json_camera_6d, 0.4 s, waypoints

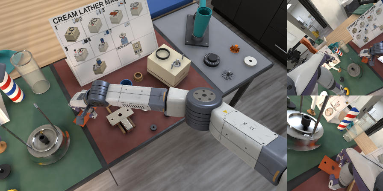R -240 73 882, 0 54 84, -90 -37 23, 30, tips 15 15 113, 15 78 113, 6 43 73, -10 41 65, -21 40 59. L -310 39 433, 0 54 84, 54 71 -46, 96, tips 15 12 123, 21 -106 124, 4 -106 125, -13 -107 122, -28 -104 102. Camera 794, 0 -54 -84
{"right": {"position": [-0.240, 0.073, 0.882], "rotation": [-0.432, 0.758, -0.489, -0.902, -0.366, 0.231], "gripper": 0.030, "thumb": [0.015, 0.015, 0.113], "index": [0.015, 0.078, 0.113], "middle": [0.006, 0.043, 0.073], "ring": [-0.010, 0.041, 0.065], "little": [-0.021, 0.040, 0.059]}, "left": {"position": [-0.310, 0.039, 0.433], "rotation": [0.841, -0.456, 0.292, 0.541, 0.707, -0.455], "gripper": 0.096, "thumb": [0.015, 0.012, 0.123], "index": [0.021, -0.106, 0.124], "middle": [0.004, -0.106, 0.125], "ring": [-0.013, -0.107, 0.122], "little": [-0.028, -0.104, 0.102]}}

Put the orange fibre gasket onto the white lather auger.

{"right": {"position": [-0.240, 0.075, 0.885], "rotation": [-0.432, 0.758, -0.489, -0.902, -0.366, 0.231], "gripper": 0.035, "thumb": [0.015, 0.012, 0.111], "index": [0.015, 0.082, 0.111], "middle": [0.006, 0.044, 0.074], "ring": [-0.010, 0.041, 0.066], "little": [-0.021, 0.039, 0.060]}, "left": {"position": [-0.310, 0.038, 0.433], "rotation": [0.841, -0.456, 0.292, 0.541, 0.707, -0.455], "gripper": 0.096, "thumb": [0.015, 0.012, 0.123], "index": [0.021, -0.106, 0.124], "middle": [0.004, -0.106, 0.125], "ring": [-0.013, -0.107, 0.122], "little": [-0.028, -0.104, 0.102]}}
